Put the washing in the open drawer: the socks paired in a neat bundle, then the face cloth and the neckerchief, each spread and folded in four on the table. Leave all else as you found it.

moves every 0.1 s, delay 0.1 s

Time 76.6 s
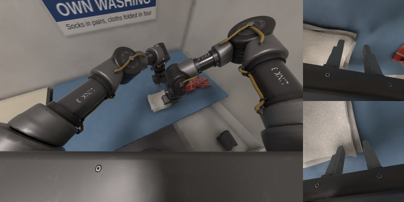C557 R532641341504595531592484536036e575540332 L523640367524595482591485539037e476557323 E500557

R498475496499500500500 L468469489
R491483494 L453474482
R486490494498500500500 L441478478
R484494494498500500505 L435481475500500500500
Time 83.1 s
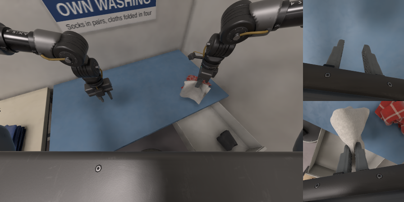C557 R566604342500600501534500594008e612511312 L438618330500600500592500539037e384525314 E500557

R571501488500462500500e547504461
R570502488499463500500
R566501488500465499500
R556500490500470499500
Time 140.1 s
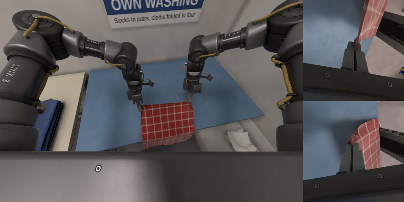C557 R557627334507592462519461410001e592527327 L484627319509592461519460410002e423536331 E500557

R491522553511500501500e480522509 L488521552511500503500
R492522551512500501500 L488521550512500503500
R492521549512500501500 L488521548512500503500
R493520545513501501500e490522505 L489521543513500502500
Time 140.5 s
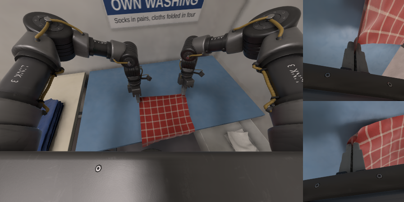C557 R553636354504597475521474406001e584535330 L480635338505597475520474406002e427538331 E500557

R494519542514501502500 L489520540514500503500
R495519538515501502500 L490520537514500503500
R496518536515500502500 L491519536514500503500
R495517534514500502500 L491518533514500503500
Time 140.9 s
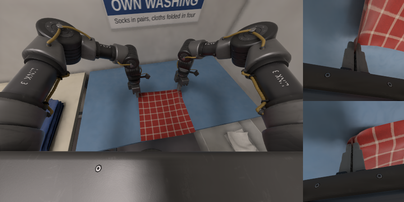C557 R550644370501600492521492403001e581543331 L476644354502600492521492403002e430541332 E500557

R496515533513501502500 L491516531513500503500
R497512526511501501500 L492513524511500502500
R499508519508501500517 L494509517508500502516
R499504512 L495506511
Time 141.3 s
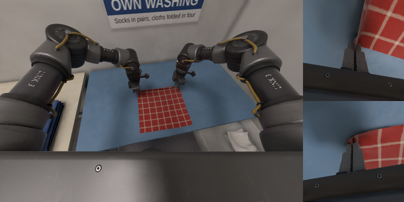C557 R547650380497600507521507403001e580549331 L474650365499600507521507403002e432545332 E500557

R500503509503501499529 L496503508502500500529
R499502508 L498502508
R499501507501500500500 L499502507
R499500505
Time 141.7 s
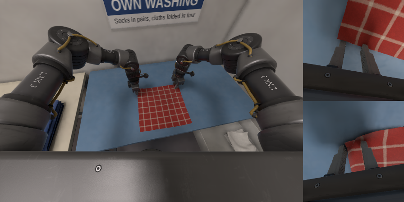C557 R547651384498600510521510403030e578551332 L473651369498600510521510403031e432547333 E500557

hold
hold
hold
hold
R499499503 L499499504
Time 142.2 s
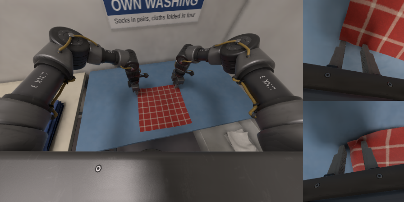C557 R547651385498599510521510403030e577551332 L473651369498600510521510403031e432547333 E500557

R499498507 L498498507
R498493511e490504502 L497493511
R498487513500500500503 L497487513500500500503
R499478510499501500500 L500478511499501500500
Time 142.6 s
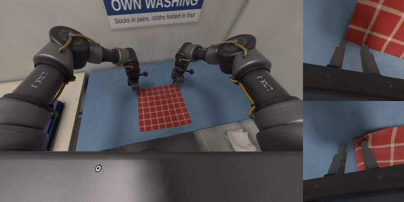C557 R546650388498599510521510403030e575552332 L472649372498600510521510403031e433547333 E500557

R502473505497501499509 L503473507498502500508
R507476498494502499500 L508476503495503500500
R511484493492504499500 L511484500492504499500
R512494492492504498500 L512493499491504499500
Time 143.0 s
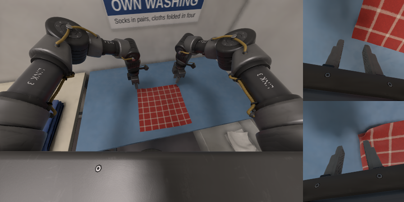C557 R548640389499600504518505402039e571548333 L474640375499600505518505402039e436541333 E500557

R510499494493503498500 L509498499493503499500
R506501496496502499500 L505501499
hold
R500499499
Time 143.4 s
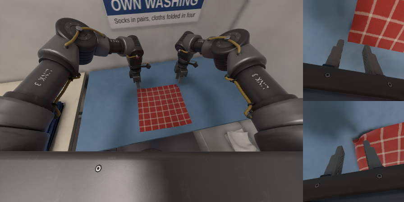C557 R551640387500600497514497401039e567548332 L476639374500600497515497401039e442542332 E500557

hold
L501500500
R498503499 L500503501
R493508496 L499508501
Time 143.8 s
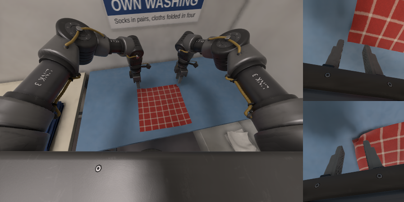C557 R551640387500600497514497401039e568548333 L477639375500600497515497401039e442542332 E500557

R489517494 L499516501
R488526494 L499526500500501500500
R491528496 L499529500e503527500
R496523499 L498524500e502522501
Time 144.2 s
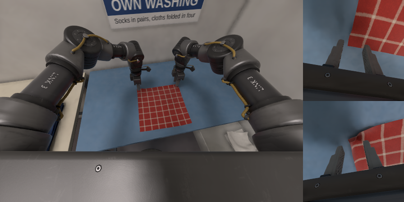C557 R547647385500600497514497401039e566552333 L476647375500600497514497401039e443546333 E500557

R499515500 L499515500
R500509500 L500508500
R500504499 L500505499
hold
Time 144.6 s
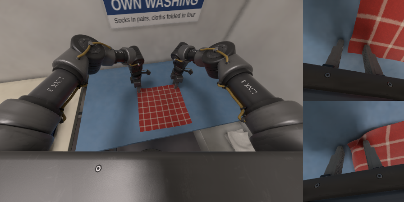C557 R547652385500600497514497401039e564557332 L476652375500600497514497401039e444552332 E500557

R500503499499501500495 L500502499499500500495
R500503497 L500502497
R501503495499500500486 L501502496499500500486
R501502493 L501502494
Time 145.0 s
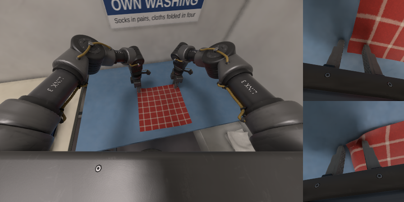C557 R547652385500600497514497401028e564558332 L476652375500600497514497401029e444552332 E500557

R502502494500500500490 L501502494500500500491
R502502495 L501502494
R501502495500500500493 L501502496500500500493
R501502494 L501502495
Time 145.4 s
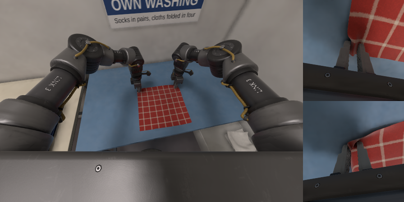C557 R547652383500600497514497401010e567556333 L477652373500600497514497401009e442552333 E500557

R501503494499500500495 L500502495500500500495
R501503495499500500495 L500502495
L500502497
R501503498
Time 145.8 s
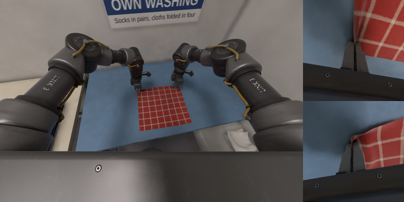C557 R547652381500600497514497401002e570555333 L477652371500600497514497401002e441551333 E500557

R501503499
hold
hold
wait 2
R502498497500500500500 L500497497
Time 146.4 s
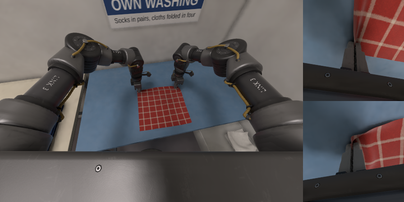C557 R547652381500600497514497401002e570555333 L477652371500600497514497401002e441551333 E500557

R502492494 L501491493
R503482490501500500500 L502481488501500500500
R504472486502500500500e528474498 L502473483
R504466481e532470497 L502468478502500500500
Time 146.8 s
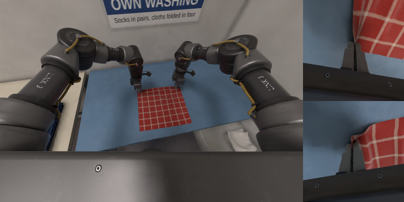C557 R548648377500600498514497401002e575552332 L477647367500600498514498401002e438548332 E500557

R504465477502500501500e533470493 L502466474
R505466472 L504466470
R506467466 L505467465
R506470459 L506470459
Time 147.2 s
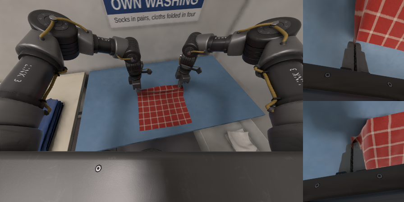C557 R550633368500600500514501401002e589540329 L479633356501600500514500401002e430537332 E500557

R506475453 L506476454
R507484449 L506484449
R508492448e525491488 L506491448e501492499
R508500448 L507500447e508497500
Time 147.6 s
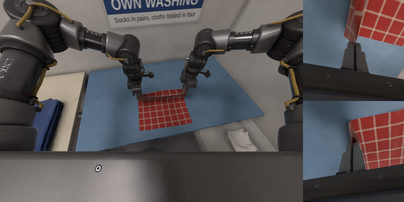C557 R552625349499600501514501401002e602533325 L481625338501600500514500401002e426530331 E500557

R508507448 L507508447
R507517450 L507517449
R506523454 L507523453500500500500
R505528460 L506528460
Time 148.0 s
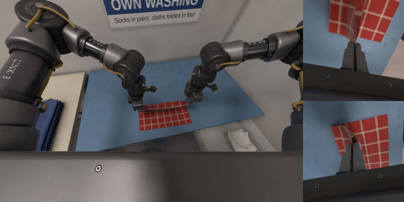C557 R555629329499600501514501401002e610534321 L484629317500600500514500401002e430531331 E500557

R505529467 L504529468
R504529474 L503528475
R503528479 L503527480
R502526483 L502526483
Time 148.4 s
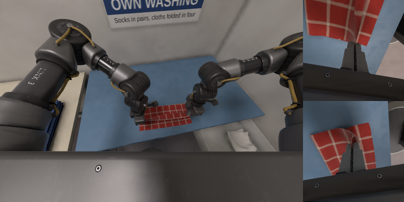C557 R557640317499600500514500401002e611544321 L486640305500600500514500401002e439542332 E500557

R502524485e497518501 L502524486
R502518490 L501518490
R501512493500500500516 L500512492500500500517
R501506494 L500506494
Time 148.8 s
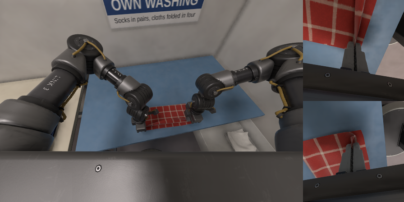C557 R558649311500600500514500401002e611552321 L487649299500600500514500401002e443552332 E500557

R501502493500500499529 L500502494500500500529
R501500493 L501500493
R501500494500500500500 L501499493
R501500496
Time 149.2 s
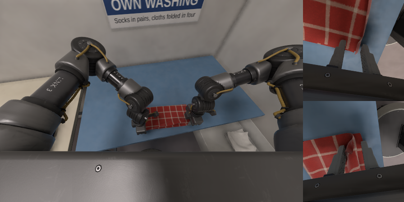C557 R558650309500600500514500401031e610553321 L487650297500600500514500401031e445554332 E500557

L501500498
hold
hold
hold
hold
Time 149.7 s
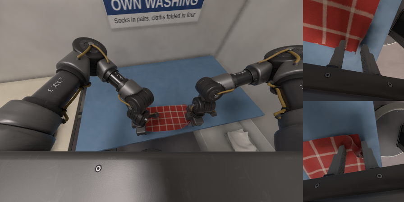C557 R558650308500600500514500401031e611554321 L487650296500600500514500401031e446554332 E500557

hold
R500500495 L500499496
R501498490 L501498490e510497499
R502494487 L503494484
R503488488500499500504 L504487481500499501504
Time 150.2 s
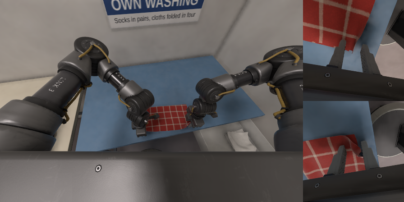C557 R559650306500600500514500401031e611554321 L487650294500600500514500401031e448554332 E500557

R501477497500497500500 L504475487500497500500
R497469508501493500500 L504465499499493500500
R491469513502484501500 L506461516498484500500
R484474512502474501506 L508463531497474500500
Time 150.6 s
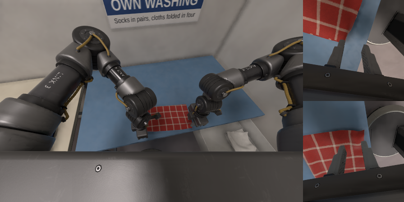C557 R558640306500600501521501402031e611547321 L489639291500600499521499402035e452546331 E500557

R481481511503468501500 L511471543496467500500
R480487512503464501507e487488506 L513479549496464500504
R480490513504462501500e486489506 L515488552496462500500
R479491514505462501500e486494505 L515495551496463501500
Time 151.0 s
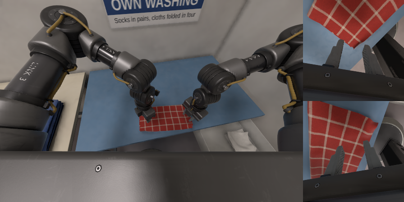C557 R551633311497600504562505422039e607540323 L494628308501600495562495422039e442534332 E500557

R479491516505462500500e487495505 L515498552496463501500
R479492518505462500505e488496504 L515499552495462502505
R478491520506462500500 L514498553495462503500
R478492519506463499500 L514500552496463503500
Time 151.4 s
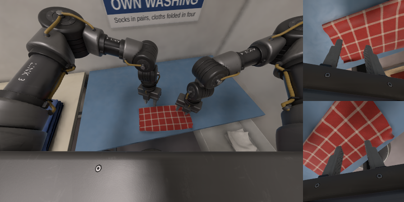C557 R543629317493599508593509464044e602537325 L500626329504599489593493465044e440535332 E500557

R479492519506462499500 L514499551496462504500e524501498
R479491519507462498504 L514497551495463504504e535496495
R480491518507464498500 L514495550495465505500
R482492516507467498500 L513494546496467505500
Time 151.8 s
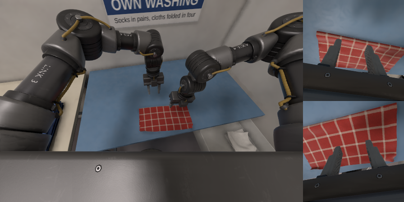C557 R534626325490599513598508517048e597536327 L505626350505598483599497517048e450536331 E500557

R486494513505474499500 L510495535497474504500e543505489
R490495509504483499500 L507496524499483503500
R494497504502491499500 L504497512500492502500
hold
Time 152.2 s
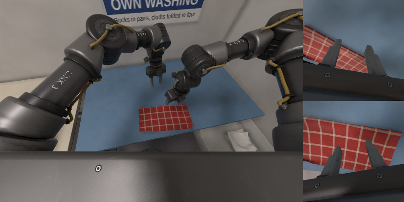C557 R528623330487598515588504548048e593534327 L509623363506598481588504547048e467538327 E500557

hold
hold
hold
L500500500 B499500496
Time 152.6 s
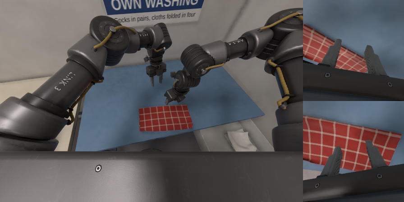C557 R528623330488598515587503549048e593534328 L509623363506598481588504548048e469539326 E500557

B497500484
B495500466
L503499499 B493500450
R503500499 B491501439
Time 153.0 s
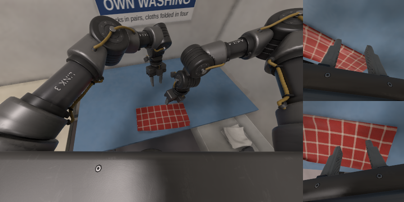C557 R529623330488598515587503549048e591534330 L509623363506598481588504548048e468539326 E500557

R503500499 B490501434
B490501436
R499499499 B491501442
B493500453
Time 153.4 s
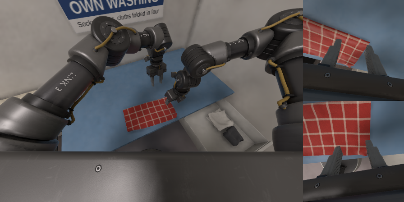C557 R529624330487598515587504549048e590534330 L509623363506598481588504548048e467539326 E500557

B495500468
B497500485
R497500501 L497500501
hold
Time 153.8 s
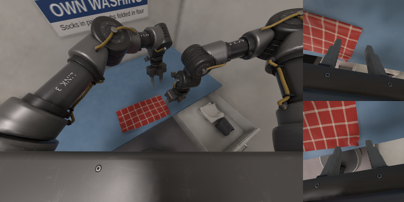C557 R528623330487598515587504549048e593534328 L509623363506598481588504548048e469539326 E500557

L498500500
hold
hold
hold
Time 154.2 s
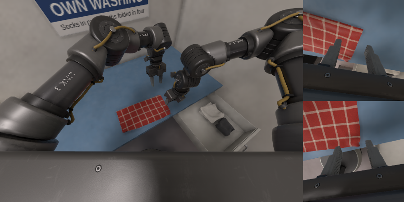C557 R528623330488598515587503549048e593534328 L509623363506598481588504548048e469539326 E500557

R500500500
hold
hold
hold
R499507502 L501506496
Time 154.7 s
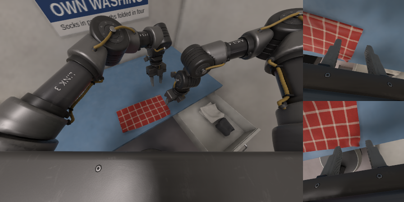C557 R528623330488598515587503549048e593534328 L509623363506598481588504548048e469539326 E500557

R498515504 L502515493
R496527507 L502527493
R495533509 L502533496
R495531508 L505531499
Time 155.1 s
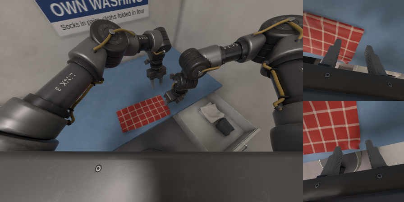C557 R528629331488598515587503549048e592539329 L510629361506598481588504548048e468542327 E500557

R497522506 L508522502
R498511502501500501500 L506510501
L502503500
R500500499
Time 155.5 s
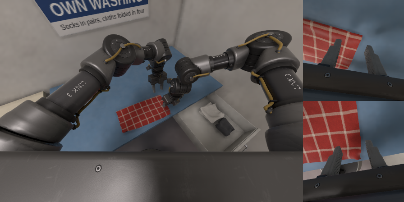C557 R526639334487598515587504549048e590547329 L512638361506598481588504548048e472549325 E500557

hold
hold
R502505497500503500500 L505505498500502500500
R504511493500505500500 L509512495500504500500
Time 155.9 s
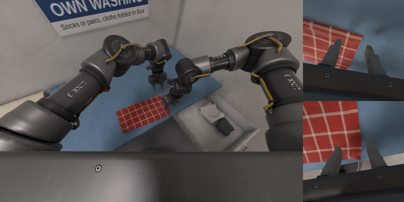C557 R526639334487598516587504549048e591547329 L512639361506598481588504548048e472550325 E500557

R504521492500505500500 L510521494500505500500
R503527494500503500500 L508527496500504500500
R502526496499502499500 L506526498e509515494
R501519499 L502519500e501505499
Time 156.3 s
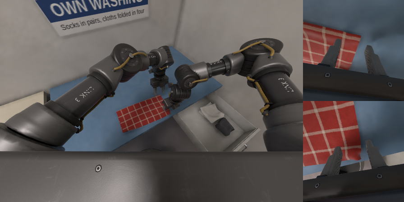C557 R528646331488598516590504544048e591554329 L515646360505598480590504543048e478556323 E500557

R500511500 L499511500e496498502
R499507500 L499507499e497499502
L500503500e498499501
R500503500500500501494 L500502500500500500494e499499501
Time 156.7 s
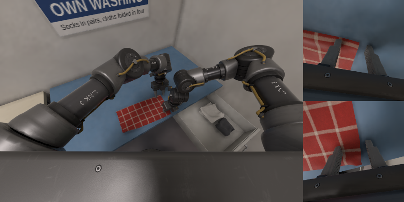C557 R528652331489598516590503543048e590558329 L516651360505598481590504542048e478557322 E500557

R498502499 L499502499
R496503498500500500483 L496502498500500501488
R494503497 L495502497
R494502496500500500490 L493502497500500500489
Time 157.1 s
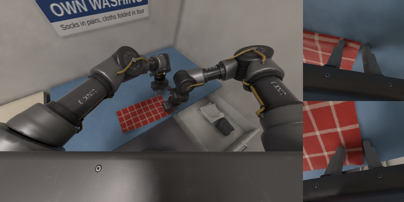C557 R527651331488598516590503543032e589558329 L515651360505598481590503542031e476555323 E500557

R494502497500500500490 L492502496
R495503498500500500490 L493502497499500500490e492502503
R495503498499500500490 L494502497e495506503
R496503497499500500494 L494502498500500501495
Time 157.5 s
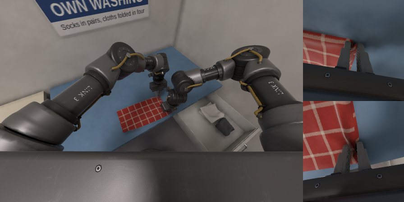C557 R525651330488598517590504543012e588558330 L513651358505598481590503542010e473554325 E500557

R495503497500500500494 L494502498500500501495
R496503497 L494502498
hold
R499503499499500500495
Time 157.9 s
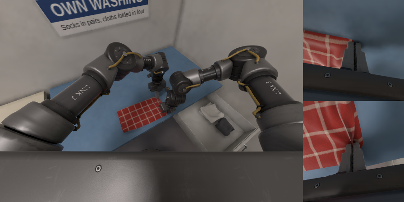C557 R523651329488598517590504543002e586559330 L511652357505598481590504543002e471555326 E500557

hold
hold
R501503500499500499515 L500502501500500500508
R502503500499500499522 L501502502500500500522
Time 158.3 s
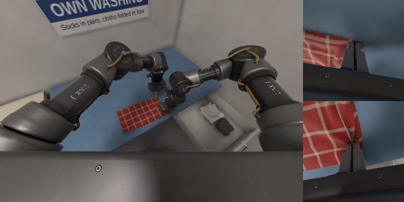C557 R523651329488598517590504543002e585559330 L511652357505598481590504543002e470554326 E500557

R504502501 L503502502
R506502503500500500531e506496500 L506501503500500500536
R508501504e508497499 L507501504
R509500504500500500513e509498498 L508500504500500500540
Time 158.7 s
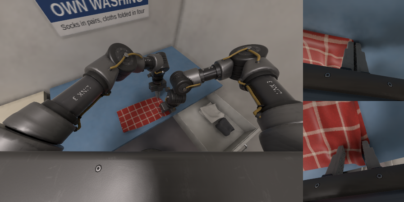C557 R524651330488598517590503543037e586558330 L513651358505598481590504543002e472555325 E500557

R508497503e510498498 L507497503500500500540
R507493503e509493499 L507492503500500500532
R505482502 L505481502
R503472501 L503472501
